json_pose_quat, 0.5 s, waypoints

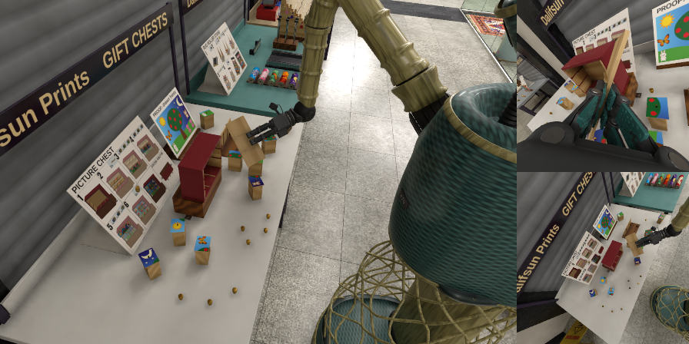R 609 -425 214, 86 40 -32, 8 -72 -69, 4. Base. Camera 621 647 987, -3 -75 -66, -100 0 5
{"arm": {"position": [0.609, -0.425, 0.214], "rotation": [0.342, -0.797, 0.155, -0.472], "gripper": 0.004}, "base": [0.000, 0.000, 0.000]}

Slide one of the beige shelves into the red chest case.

{"arm": {"position": [0.623, -0.339, 0.180], "rotation": [0.406, -0.645, 0.365, -0.535], "gripper": 0.000}}
